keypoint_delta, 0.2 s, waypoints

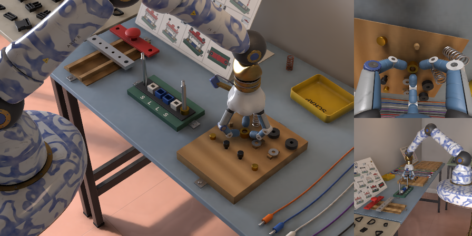R 121 953 987, 0 100 0, 94 0 35, 30, tips 0 -22 132, 20 12 132, -20 12 132. Base. Camera 988, -3 67 74, 100 5 0

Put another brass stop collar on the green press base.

R500500500511500504489500496t500505500i495496500m505497500 B500500500
